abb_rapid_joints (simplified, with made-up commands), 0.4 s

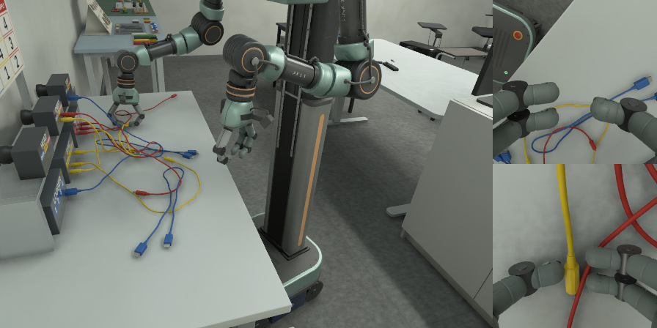R joints -3 18 81 23 -70 17, 425 -342 7, 15 8 -98, 92 -37 11, 16, tips 0 -17 129, 12 16 130, -12 16 131. L joints -14 13 124 13 -105 -149, 352 273 171, 8 -1 -100, 92 39 7, 24, tips 0 21 129, 12 -20 131, -12 -20 130. Torso joints 887. Base. Camera 715 838 580, -49 -69 -53, -83 56 5
T_ROB_R: MoveAbsJ [-2.7,17.8,80.6,23.4,-69.7,17.4], v10, fine, tool0;
T_ROB_R: g_MoveTo 15.8;
T_ROB_R: Set_thumb [0.0,-16.8,129.4];
T_ROB_R: Set_index [11.5,16.1,130.3];
T_ROB_R: Set_middle [-11.5,16.0,130.7];
T_ROB_L: MoveAbsJ [-13.5,13.0,124.2,13.4,-104.9,-149.1], v10, fine, tool0;
T_ROB_L: g_MoveTo 23.5;
T_ROB_L: Set_thumb [0.0,20.8,129.2];
T_ROB_L: Set_index [11.5,-19.8,130.5];
T_ROB_L: Set_middle [-11.5,-19.9,130.3];
Set_torso [886.7];
Set_base [0.0,0.0,0.0];

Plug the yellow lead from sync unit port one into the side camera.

T_ROB_R: g_MoveTo 5.8;
T_ROB_R: Set_thumb [0.0,-15.8,129.6];
T_ROB_R: Set_index [11.5,8.2,130.4];
T_ROB_R: Set_middle [-11.5,7.7,130.1];
T_ROB_L: g_MoveTo 23.7;
T_ROB_L: Set_thumb [0.0,21.4,128.9];
T_ROB_L: Set_index [11.5,-19.8,130.6];
T_ROB_L: Set_middle [-11.5,-20.3,130.4];
Set_base [0.2,-0.1,0.0];
